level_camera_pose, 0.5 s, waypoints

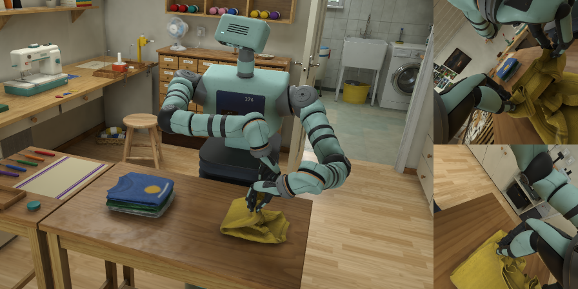R 178 580 1028, -27 96 5, 95 28 -15, 0, tips 12 32 106, 18 41 105, 3 42 105. L 139 580 899, -26 96 12, 87 28 -40, 0, tips 13 -30 106, 18 -43 106, 3 -41 107. Base. Camera 689, 2 40 92, 100 -5 0
R545645507473596505595528485000t500500500i500500500m500500500 L535645475474596512587528460000t500500500i500500500m500500500 B500500500

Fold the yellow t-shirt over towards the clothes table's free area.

R554655504462593500593538500000t502519493i499488495m501496498 L544655471468592521577539449000t501479492i498512495m500507496
